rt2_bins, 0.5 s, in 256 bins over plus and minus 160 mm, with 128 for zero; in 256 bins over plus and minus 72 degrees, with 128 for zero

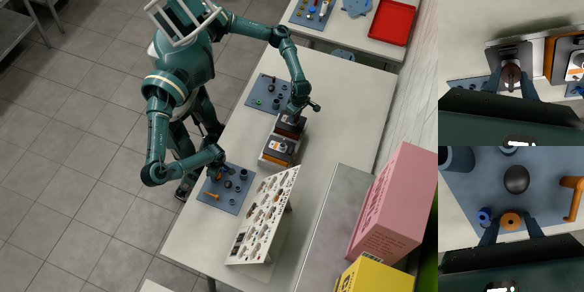R 290 -273 24, 0 0 -100, 1 -100 0, 52. L 526 70 163, 0 0 -100, -38 -93 0, 39. Base. Camera 664 -1018 1679, -22 46 -86, 91 41 -2

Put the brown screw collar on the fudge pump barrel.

0 128 128 128 128 128 128 134 128 128 128 128 128 98 174 128 128 128
